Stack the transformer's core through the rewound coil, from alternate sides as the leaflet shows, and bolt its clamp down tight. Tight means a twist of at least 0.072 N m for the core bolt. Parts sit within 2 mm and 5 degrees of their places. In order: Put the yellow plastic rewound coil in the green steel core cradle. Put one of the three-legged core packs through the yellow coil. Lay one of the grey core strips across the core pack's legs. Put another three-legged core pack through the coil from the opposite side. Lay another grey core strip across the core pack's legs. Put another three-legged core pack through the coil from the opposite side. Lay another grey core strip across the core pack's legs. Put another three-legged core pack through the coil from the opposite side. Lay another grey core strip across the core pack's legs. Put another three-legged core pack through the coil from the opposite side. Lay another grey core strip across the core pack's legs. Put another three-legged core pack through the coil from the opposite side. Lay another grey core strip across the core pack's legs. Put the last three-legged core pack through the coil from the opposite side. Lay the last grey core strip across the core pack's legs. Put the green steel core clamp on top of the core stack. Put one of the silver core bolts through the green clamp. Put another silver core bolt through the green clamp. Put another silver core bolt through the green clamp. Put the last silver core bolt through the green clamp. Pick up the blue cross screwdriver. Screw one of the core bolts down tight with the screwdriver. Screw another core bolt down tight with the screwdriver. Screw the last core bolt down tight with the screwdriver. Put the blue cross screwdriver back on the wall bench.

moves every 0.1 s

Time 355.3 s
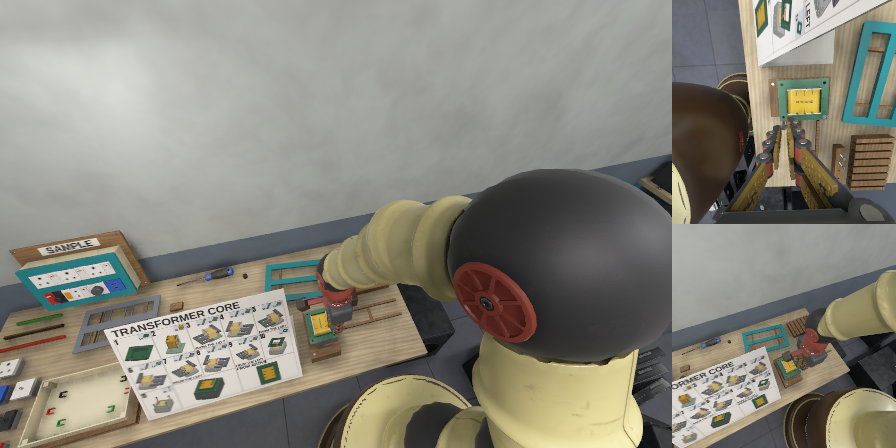C549 R501689324500600500474500596007e533535273

R499501498
R500500499
hold
hold
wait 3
R502498499
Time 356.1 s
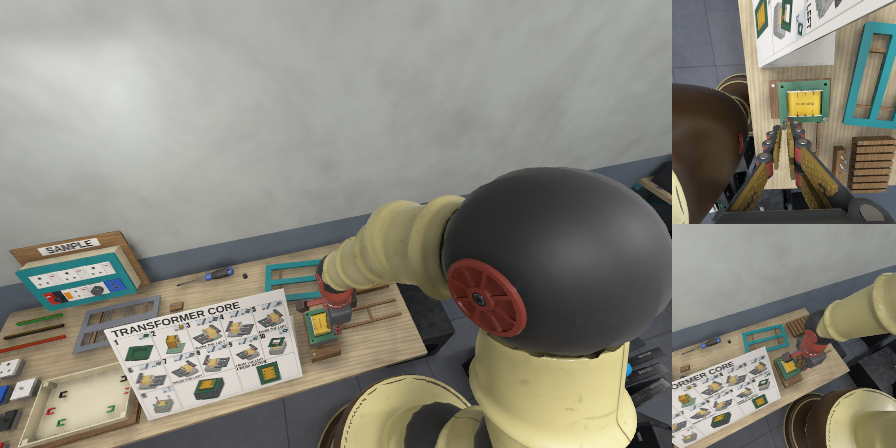C549 R501690324500600500474500596007e532535274

hold
hold
hold
R501500500
R502501500
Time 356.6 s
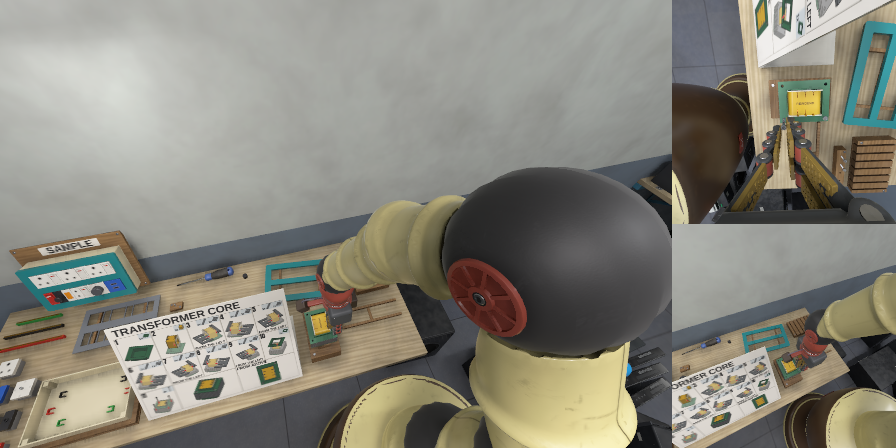C549 R501690324500600500474500596007e532535274

R502501500
R502501500
R501502500
R501503499
R501503499
